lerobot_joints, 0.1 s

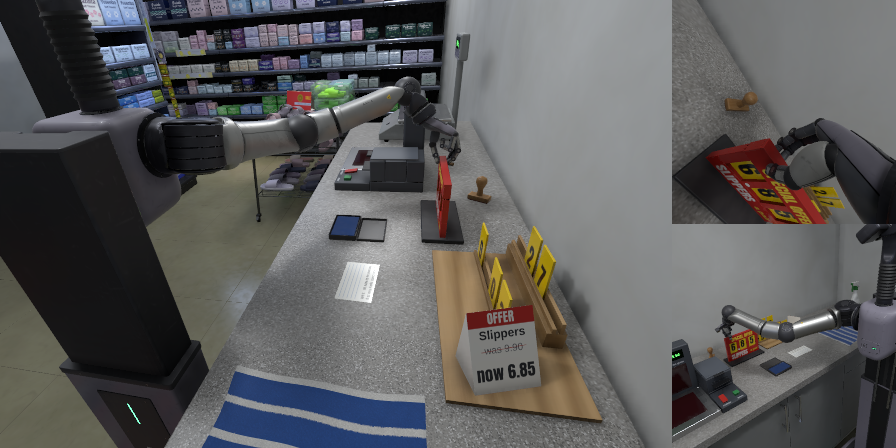R joints 76 20 -116 55 95 -73 19, 426 -639 154, -20 -3 -98, -1 -100 4, 12, tips 13 26 104, 20 51 105, 5 51 105, -8 36 47. Torso joints 843. Base. Camera -490 -554 484, 84 21 -50, 20 -98 -6
{"j1.pos": 76.4, "j2.pos": 20.2, "j3.pos": -115.9, "j4.pos": 54.9, "j5.pos": 94.9, "j6.pos": -73.3, "j7.pos": 18.9, "grip.pos": 15, "thumb_x.pos": 12.7, "thumb_y.pos": 26.4, "thumb_z.pos": 104.3, "index_x.pos": 19.9, "index_y.pos": 50.7, "index_z.pos": 105.2, "middle_x.pos": 5.3, "middle_y.pos": 51.1, "middle_z.pos": 105.2, "ring_x.pos": -8.4, "ring_y.pos": 35.7, "ring_z.pos": 47.3, "t1.pos": 843.0, "forward.pos": 0.0, "left.pos": 0.0, "turn_left.pos": 0.0}

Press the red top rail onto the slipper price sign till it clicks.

{"j1.pos": 76.1, "j2.pos": 20.4, "j3.pos": -115.0, "j4.pos": 54.4, "j5.pos": 95.2, "j6.pos": -73.0, "j7.pos": 19.2, "grip.pos": 0, "thumb_x.pos": 15.6, "thumb_y.pos": 47.2, "thumb_z.pos": 96.3, "index_x.pos": 18.2, "index_y.pos": 39.7, "index_z.pos": 101.3, "middle_x.pos": 4.9, "middle_y.pos": 40.2, "middle_z.pos": 100.2, "ring_x.pos": -8.3, "ring_y.pos": 35.7, "ring_z.pos": 47.2, "t1.pos": 843.0, "forward.pos": 0.0, "left.pos": 0.0, "turn_left.pos": 0.0}
